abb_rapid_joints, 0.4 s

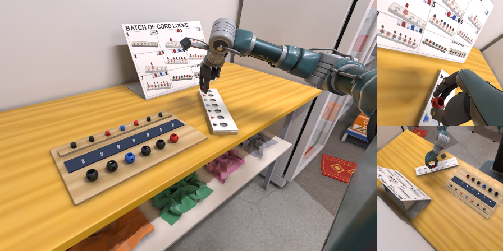R joints 73 58 -63 102 -133 96 -105, 587 -315 83, 0 1 -100, 76 -65 0, 18, tips 15 29 125, 24 61 125, 6 63 125, -10 42 58, -22 41 53. Torso joints 530. Base. Camera 138 249 367, 57 -62 -53, -71 -70 4
MoveAbsJ [73.4,58.3,-63.0,102.2,-132.8,96.2,-104.8], vmax, fine, tool0;
g_MoveTo 18.4;
Set_thumb [15.4,28.9,124.6];
Set_index [24.1,61.4,125.3];
Set_middle [5.9,63.2,125.4];
Set_ring [-10.0,42.3,58.0];
Set_little [-21.7,40.9,52.6];
Set_torso [530.0];
Set_base [0.0,0.0,0.0];

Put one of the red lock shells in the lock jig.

MoveAbsJ [74.6,54.8,-63.8,93.0,-136.3,102.7,-95.9], vmax, fine, tool0;
g_MoveTo 3.6;
Set_thumb [15.7,36.6,123.2];
Set_index [23.5,57.8,124.4];
Set_middle [6.6,59.5,124.6];
Set_ring [-10.1,42.5,57.8];
Set_little [-21.4,40.9,52.6];
Set_base [0.1,0.0,0.0];
